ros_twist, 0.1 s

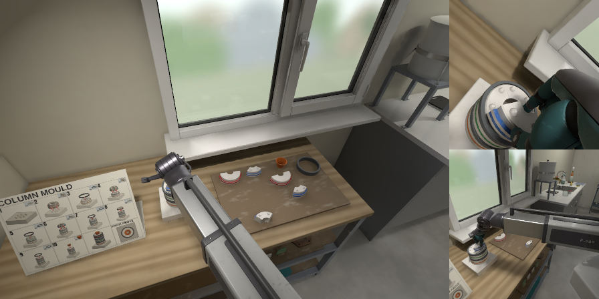R 453 607 192, -3 -5 -100, 80 60 -5, 2, tips 15 38 121, 15 77 123, 7 33 70, -8 29 65, -17 31 57. Base. Camera 29 207 883, 68 29 -68, 40 -92 0

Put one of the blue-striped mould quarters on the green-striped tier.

twist: {linear: {x: 0.001, y: 0.003, z: -0.023}, angular: {x: 0.00, y: 0.00, z: 0.00}}
gripper: {position: 0.000}
thumb: {thumb_x: 0.000, thumb_y: 0.000, thumb_z: 0.000}
index: {index_x: 0.000, index_y: 0.000, index_z: 0.000}
middle: {middle_x: 0.000, middle_y: 0.000, middle_z: 0.000}
ring: {ring_x: 0.000, ring_y: 0.000, ring_z: 0.000}
little: {little_x: 0.000, little_y: 0.000, little_z: 0.000}
cmd_vel: {linear: {x: 0.000, y: 0.000}, angular: {z: 0.00}}
